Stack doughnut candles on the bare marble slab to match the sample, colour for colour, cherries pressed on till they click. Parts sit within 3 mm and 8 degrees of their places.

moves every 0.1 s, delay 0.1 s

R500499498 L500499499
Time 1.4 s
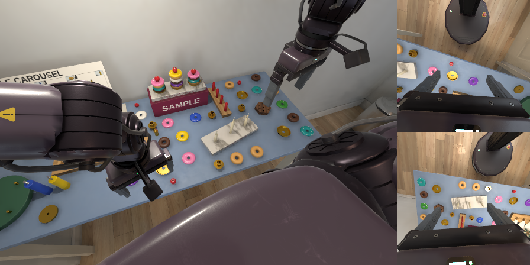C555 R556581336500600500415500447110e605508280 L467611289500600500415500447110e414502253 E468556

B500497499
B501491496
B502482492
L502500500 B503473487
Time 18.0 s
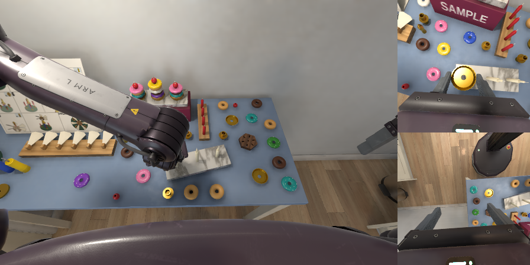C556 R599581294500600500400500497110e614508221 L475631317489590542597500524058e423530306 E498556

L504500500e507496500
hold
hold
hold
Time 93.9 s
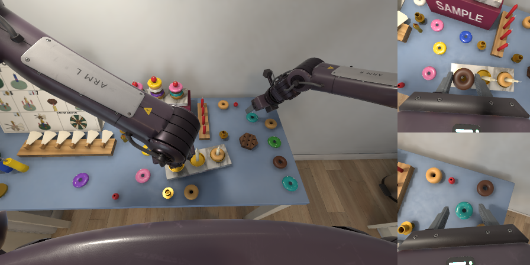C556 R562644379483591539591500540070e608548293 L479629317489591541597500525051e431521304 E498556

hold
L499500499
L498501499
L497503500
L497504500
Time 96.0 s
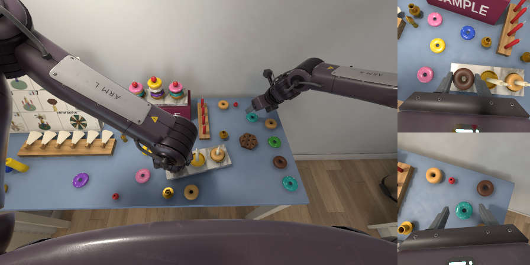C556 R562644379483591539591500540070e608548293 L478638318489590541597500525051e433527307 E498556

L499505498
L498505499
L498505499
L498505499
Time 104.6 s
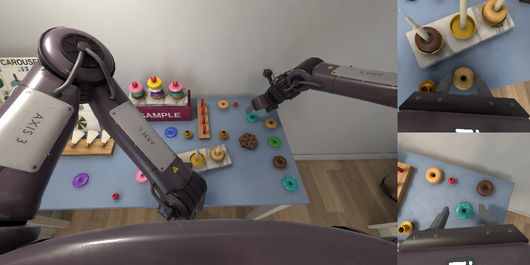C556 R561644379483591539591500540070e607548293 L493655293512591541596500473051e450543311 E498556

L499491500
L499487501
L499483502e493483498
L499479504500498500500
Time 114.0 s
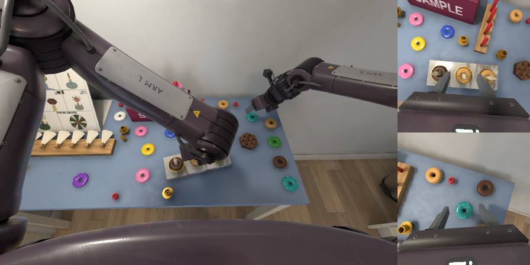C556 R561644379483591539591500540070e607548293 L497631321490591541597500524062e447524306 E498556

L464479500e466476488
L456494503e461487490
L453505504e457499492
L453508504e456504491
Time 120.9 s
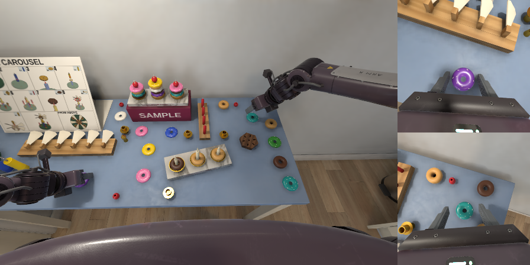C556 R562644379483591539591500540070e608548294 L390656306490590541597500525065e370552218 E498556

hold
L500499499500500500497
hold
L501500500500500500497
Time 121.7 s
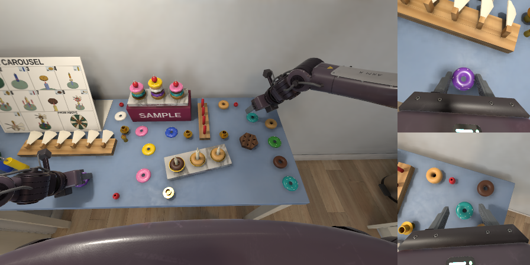C556 R562644379483591539591500540070e608548294 L390656306489590541597500525056e370552218 E498556

hold
hold
Re497497503 L501497499e499494506
L501493499
L501489499
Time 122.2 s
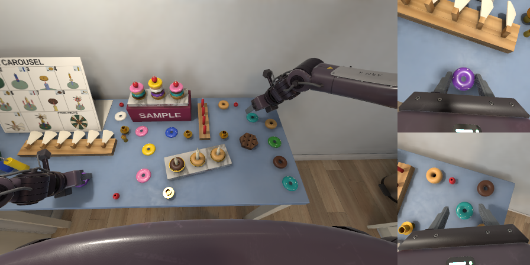C556 R562645379483591538591500540070e608548294 L390657306490590542597499525056e370552218 E498556

L503485499
L509478502
L515476506
L524479510
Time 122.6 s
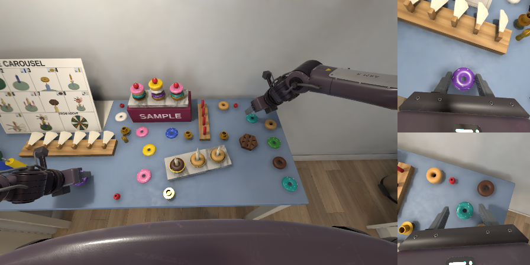C556 R562646379483591539591500541070e608549294 L392651306490590542597499525056e371552216 E498556

L532483513
L539487515
L542491515
L543493515
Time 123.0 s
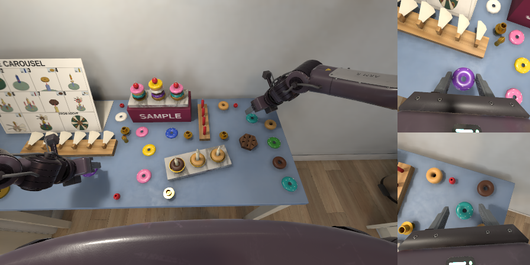C556 R562646379483591539591500540070e608549294 L405643312490590542597499525056e368552227 E498556

L543493514499501501500
L543492513e510496570
L543491512e517493569
L543488509
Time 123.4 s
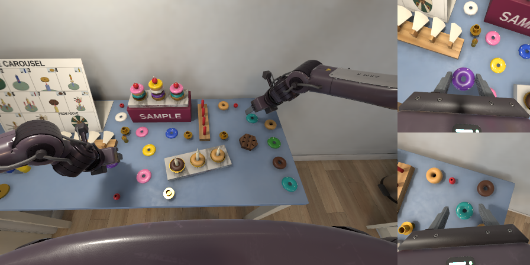C556 R562646379483591539591500540070e608549294 L424641318489590541597501524056e370552254 E498556

L543486505
L544484503e535486557
Re498501502 L543483502e541473553
L543482500e548463548
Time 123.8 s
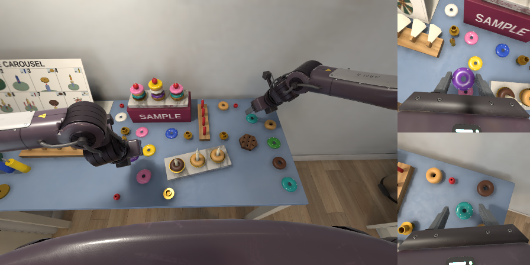C556 R562647379483591538591500540070e608549294 L443636321489590541597501524056e382549280 E498556

L542482499e553459540
L543481500e556456531
L543485499e558458522
L543488498499500500500e557466515
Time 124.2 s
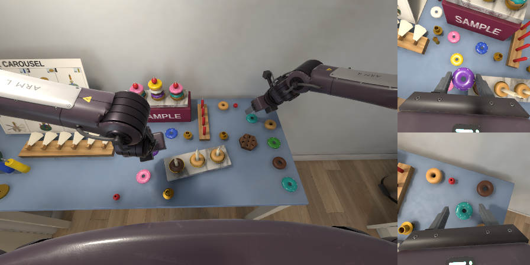C556 R562646379483591539591500540070e607548293 L461627322489590541597501524056e405530298 E498556

L544490498e555472509
L543495499e550485507
L541500500e543499508
L536503500e535506508
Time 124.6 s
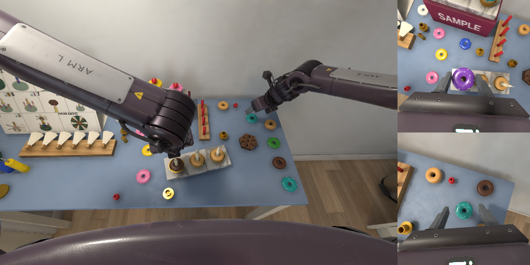C556 R562646379483591539591500540070e607548293 L480623322488591541597501525056e429518302 E498556

L529504499e529506505
L523504499e526500501
L518503500e523495497
L512501500e516496497
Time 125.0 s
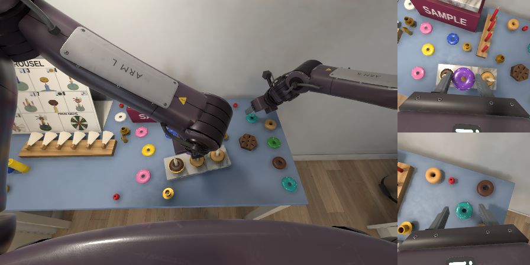C556 R561646379483591539591500540070e607548293 L494625322489591540597501525056e444519304 E498556

L507501500
hold
hold
L499499499
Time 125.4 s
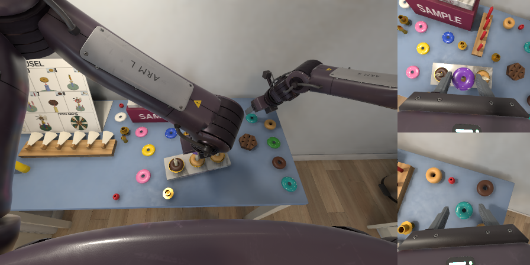C556 R561645379483591539591500540070e607548293 L498626322489591541597501525056e448518304 E498556

hold
hold
hold
L498500499
L497500499
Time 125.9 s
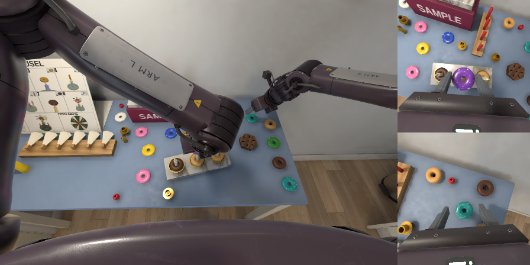C556 R561646379483591539591500540070e607548293 L498626322489591541597501524056e448518303 E498556

hold
hold
hold
L499501499
L498503499
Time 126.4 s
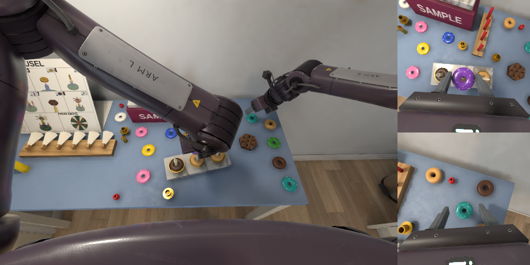C556 R561646379483591539591500540070e607548293 L498626322489591541597501524056e448518304 E498556

L498507499
L498510499
L499512499
L500512498
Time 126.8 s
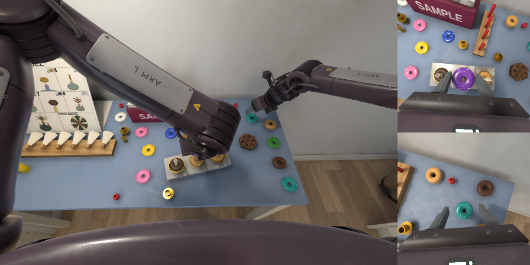C556 R561646379483591539591500540070e607548293 L497629323489591540597501524056e449520304 E498556

L500510498
L499508499
L499504499
hold
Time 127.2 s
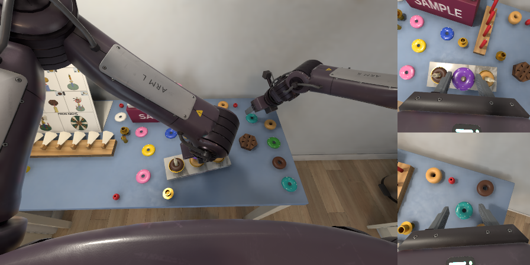C556 R561646379483591539591500540070e607548293 L497634322489591540597501524056e450523305 E498556

hold
L499500499
L499501499
L499502499
L499502499
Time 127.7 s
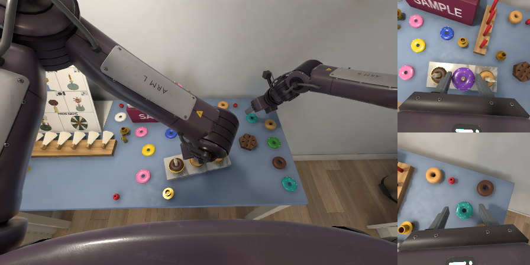C556 R561645379483591539591500540070e607548293 L498634322489591541597501524056e451523306 E498556

L499503499
L498504499
L499505499
L500504499
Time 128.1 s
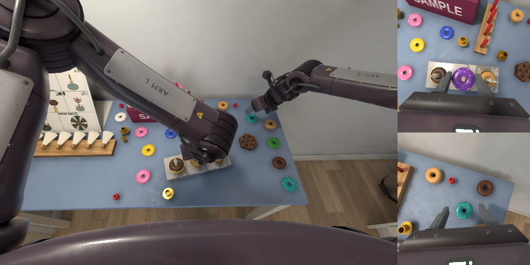C556 R561646379483591539591500540070e607548293 L497636322489591541597501524056e451525306 E498556

L500504499
L499504499
L499504499
L499505499
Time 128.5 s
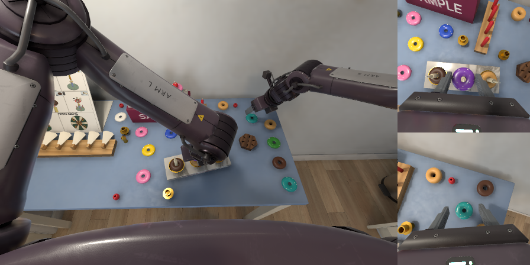C556 R561646379483591539591500540070e607548293 L497638323489591541597501524056e452526306 E498556

L499505499
L499504499
L499504499
L499505499
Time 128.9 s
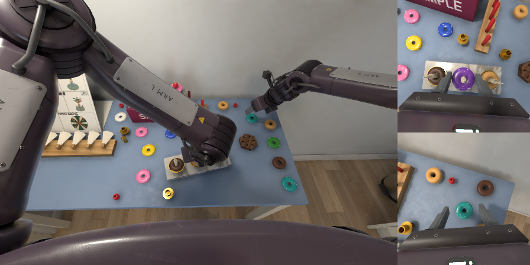C556 R561646379483591539591500540070e607548293 L497641323489591540597501524056e452528307 E498556

L499504499
L498504499
L498504499
L499505499
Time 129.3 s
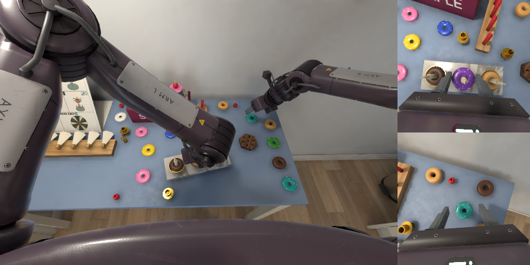C556 R561646379483591539591500540070e607548293 L497643323489591541597501524056e453529307 E498556

L499505499e503502500
L499505499e503501500
L499504499
L499505499
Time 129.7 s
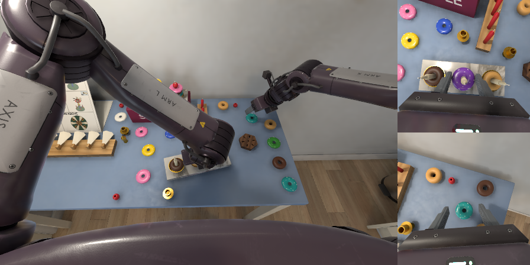C556 R561645379483591539591500540070e607548293 L497645323489591540597501524056e454530307 E498556

L499505499
L499503499
L499502499
L499502499
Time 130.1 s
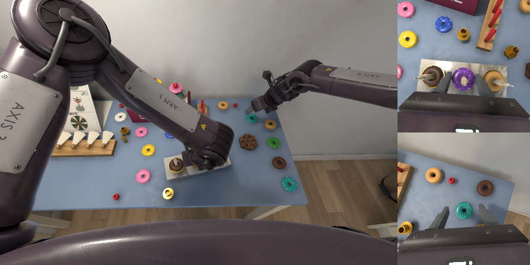C556 R561646379483591539591500540070e607548293 L497647322489591541597501524056e455532308 E498556

L499502499
Le496506502
L499501499e494509503
L499501499e494510503
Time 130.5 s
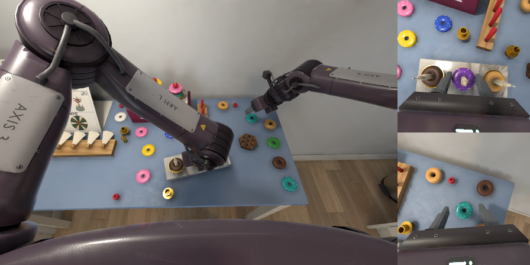C556 R561645379483591539591500540070e607548293 L497648322489591540597501524056e454533308 E498556

L499501499e495507503
hold
hold
hold
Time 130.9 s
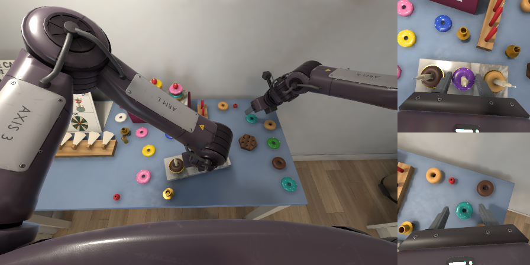C556 R561646379483591539591500540070e607549294 L497649323489591541597501524056e453536309 E498556

L499499499
hold
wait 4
L499500499500500500508
hold
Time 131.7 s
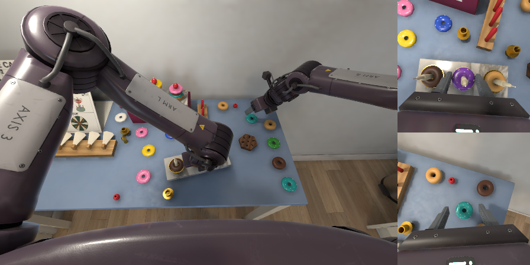C556 R561646379483591539591500540070e607549293 L497649323489591541597501524056e453536309 E498556

hold
hold
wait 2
L499498499
L499496499
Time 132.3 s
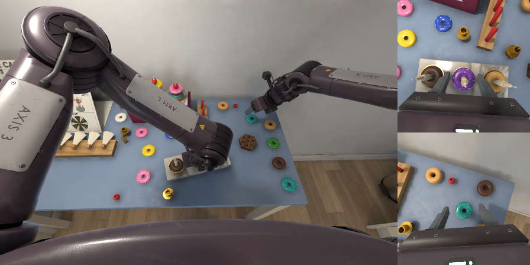C556 R561646379483591539591500540070e607549293 L497649323489591540597501524064e453536309 E498556

L498492498
L499486498
L499480498
L499474497
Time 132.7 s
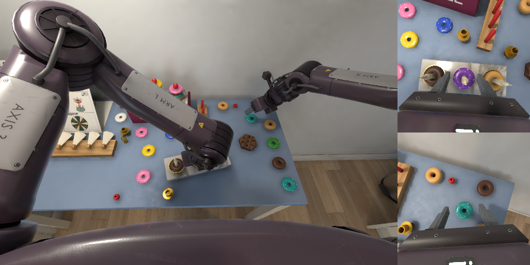C556 R561646379483591539591500540070e607549293 L497646322489591540597501524064e451534309 E498556

L499468496
L497462497
L491461500e487464488
L479466505e478463485
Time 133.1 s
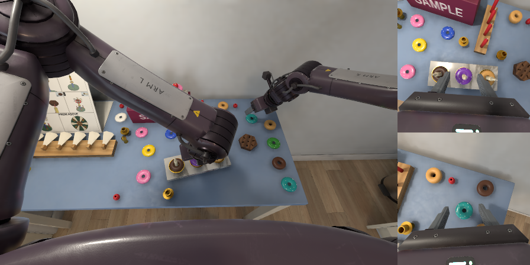C556 R561646379483591539591500540070e607549293 L497632321489591541597501524064e447526307 E498556

L468475510e465476488
L460488514e454494493
L456497516500501500500e451503494
L456501517500502500500
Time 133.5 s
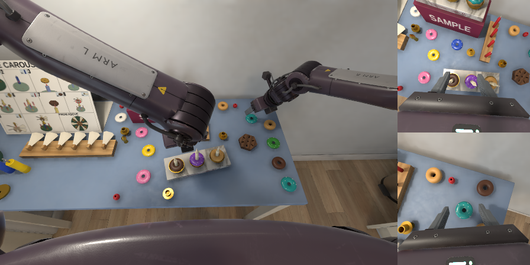C556 R561646379482591539591500541070e607549294 L484621326489591541597501524064e433515302 E498556

L457501517501503500500
L456500516501503500500
L455500515500504500506
L455502516500504500500e447523478
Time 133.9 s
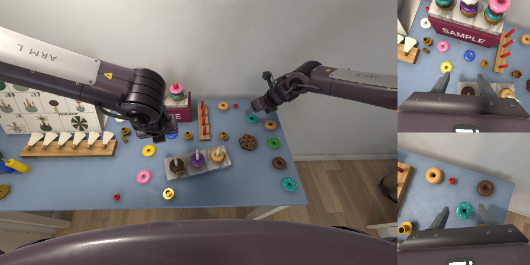C556 R562646379483591539591500540070e607549293 L466622334491591541598501520064e412517296 E498556

L456504517501504499500e446535476
L456506518500504500500e455534475
L458505521500504500500e465529475
L460504523501504500500
